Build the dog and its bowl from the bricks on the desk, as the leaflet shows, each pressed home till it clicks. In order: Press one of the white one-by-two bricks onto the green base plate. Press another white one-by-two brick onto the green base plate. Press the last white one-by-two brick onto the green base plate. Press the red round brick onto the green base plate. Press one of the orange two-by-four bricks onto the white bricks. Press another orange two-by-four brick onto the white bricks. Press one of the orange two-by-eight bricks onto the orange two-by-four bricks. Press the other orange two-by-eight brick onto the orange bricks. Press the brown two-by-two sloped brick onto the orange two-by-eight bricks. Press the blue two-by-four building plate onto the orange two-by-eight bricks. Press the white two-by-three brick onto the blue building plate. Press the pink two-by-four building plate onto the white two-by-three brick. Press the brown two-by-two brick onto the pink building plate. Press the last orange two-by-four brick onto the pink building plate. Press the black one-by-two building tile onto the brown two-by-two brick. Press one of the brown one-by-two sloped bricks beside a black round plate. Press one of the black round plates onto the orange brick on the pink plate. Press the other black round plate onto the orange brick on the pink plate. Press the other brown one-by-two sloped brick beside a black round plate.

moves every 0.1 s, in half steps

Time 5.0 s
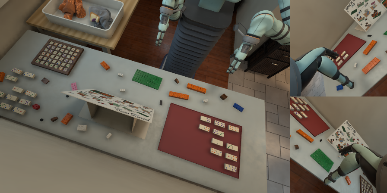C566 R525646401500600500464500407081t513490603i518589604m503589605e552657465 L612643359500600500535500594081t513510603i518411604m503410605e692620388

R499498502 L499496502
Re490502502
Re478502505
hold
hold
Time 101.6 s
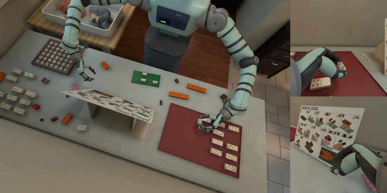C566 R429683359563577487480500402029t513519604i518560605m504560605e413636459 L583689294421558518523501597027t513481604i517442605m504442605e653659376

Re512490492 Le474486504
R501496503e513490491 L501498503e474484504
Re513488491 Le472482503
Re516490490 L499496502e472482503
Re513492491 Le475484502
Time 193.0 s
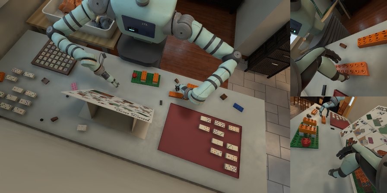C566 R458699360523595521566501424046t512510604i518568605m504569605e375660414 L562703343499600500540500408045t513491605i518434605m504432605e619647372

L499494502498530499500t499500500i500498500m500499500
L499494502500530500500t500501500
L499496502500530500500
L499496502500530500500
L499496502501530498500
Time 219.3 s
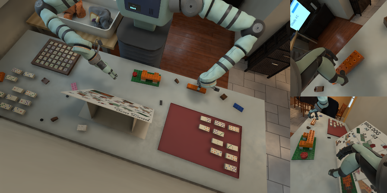C566 R458674359523595521566501425046t512510604i518568605m504569605e379627418 L594704358494598484469483407023t514486590i514436591m505464562e624612385

hold
hold
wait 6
L499500502
L499504502
L499512502
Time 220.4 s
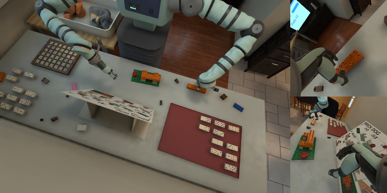C566 R458674359523595521566501425046t512510604i518568605m504569605e379627418 L594706357494598484469483407023t514486590i514436591m505464562e624613385

L499518502
L497520501
L498518499
L500512500
L499506502
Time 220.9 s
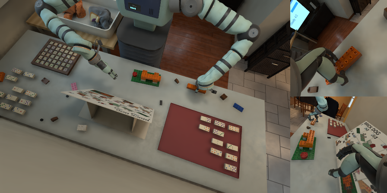C566 R458674359523595521566501425046t512510604i518568605m504569605e379627418 L593711357494598484469483407023t514486590i514436591m505464562e623618384

hold
hold
Lt500498500i500502500
Lt500495500i500505500
hold
Lt499501500i500504501
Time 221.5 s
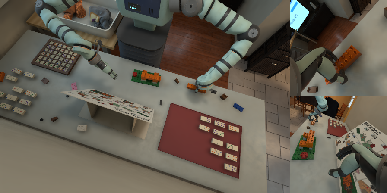C566 R458674359523595521566501425046t512510604i518568605m504569605e379627418 L593711357494598484469483407018t514483591i514440591m505464562e623618384

Li500504501
Lt499501500i500501500
Lt500497499i500502498m500500499
Lt501494499i501503498m500500497
hold
Lt501495499i501506499m500500497
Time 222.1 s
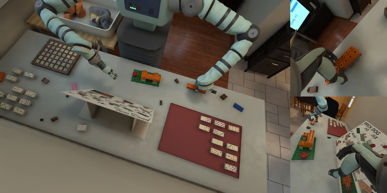C566 R458674359523595521566501425046t512510604i518568605m504569605e379627418 L593711357494598484469483407018t514483590i514442591m505463560e623618384

Lt500495499m500500497
hold
Lm500500497
hold
hold
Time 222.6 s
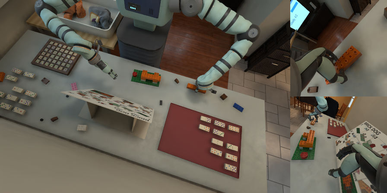C566 R458674359523595521566501425046t512510604i518568605m504569605e379627418 L593711357494598484469483407017t514482591i514442592m505463556e623618384

Lm501500498
hold
hold
L501496503m500499499
L501494503
L499490502
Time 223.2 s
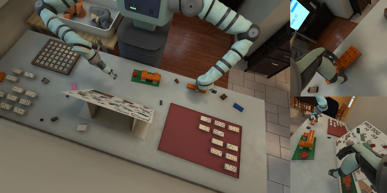C566 R458674359523595521566501425046t512510604i518568605m504569605e379627418 L593711357494598484469483407017t514482591i514441592m506463553e623617384

L499486502
hold
hold
hold
hold
hold
L499496502
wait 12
